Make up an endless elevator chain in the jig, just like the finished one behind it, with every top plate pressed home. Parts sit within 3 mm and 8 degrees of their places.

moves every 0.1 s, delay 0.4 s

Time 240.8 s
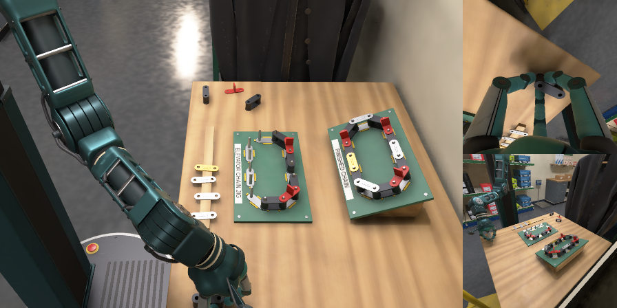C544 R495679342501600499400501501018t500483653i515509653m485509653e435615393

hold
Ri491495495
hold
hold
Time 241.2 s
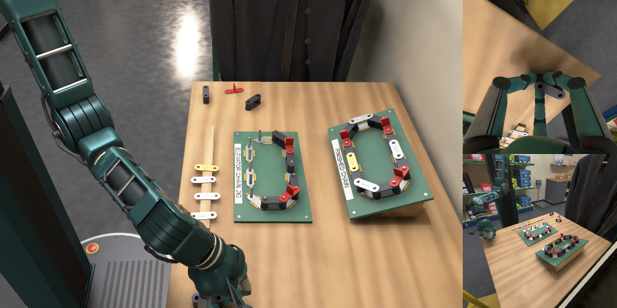C544 R495679342501600499400501501014t500484652i514508652m487507651e435615393

hold
R500497500
R500493500
R500486500
R500480500
R500474503500499501500i491494495m508495496
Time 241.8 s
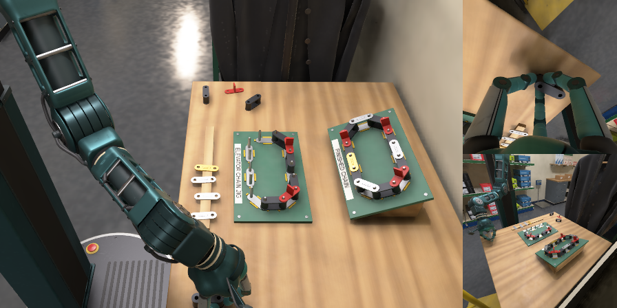C544 R495679342501600499400501501014t500485652i513508652m487507651e435615393

R501472508500497501500t500509496i489493494m510494495
R504478519500492500500t500510495i488492493m511493494
R506488530500487500500i487492492m512493493
R506495533500485501500
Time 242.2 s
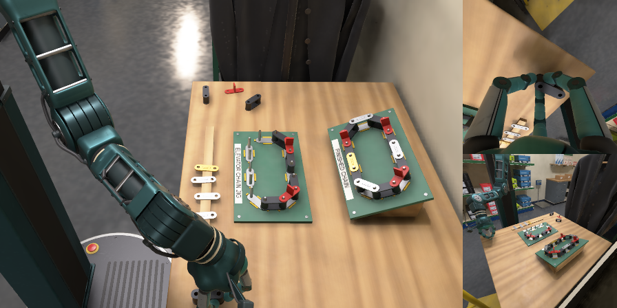C544 R495674342501600499400501500014t500485652i513508652m487507651e434615393

R507498530500484501500
R506500527500484500500
R506499525500484500500
R505499524501484500500
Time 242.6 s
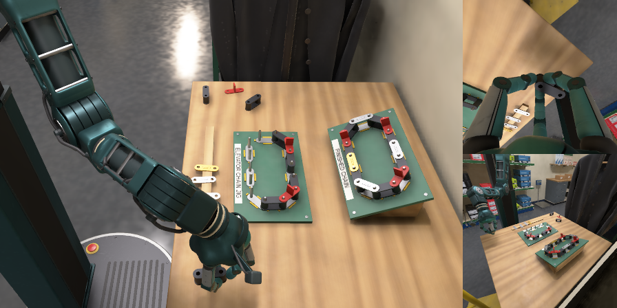C544 R496665349501600499401501489013t500485652i513508652m488507651e434616396

R506499523501484500500
R505500522500484500500
R505500522500484500500
R505500522500484501500
